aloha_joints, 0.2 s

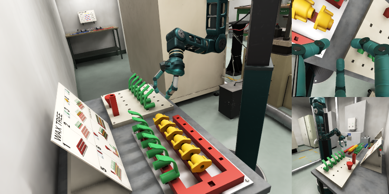R joints -58 -6 121 32 -83 99, 238 327 1001, 33 28 -90, 71 -71 4, 47, tips 0 -32 153, 27 16 152, -27 15 152. Torso joints 843. Base. Camera -58 1035 1369, 43 -78 -44, -90 -43 -13
[-1.014, -0.108, 2.108, 0.555, -1.451, 1.720, 0.31, 0.000, -0.032, 0.153, 0.027, 0.016, 0.152, -0.027, 0.015, 0.152, 0.843, 0.000, 0.000, 0.000]

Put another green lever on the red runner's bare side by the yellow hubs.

[-0.808, -0.126, 2.092, 0.628, -1.529, 1.556, 0.32, 0.000, -0.032, 0.153, 0.028, 0.016, 0.152, -0.027, 0.015, 0.152, 0.843, 0.000, 0.000, 0.000]
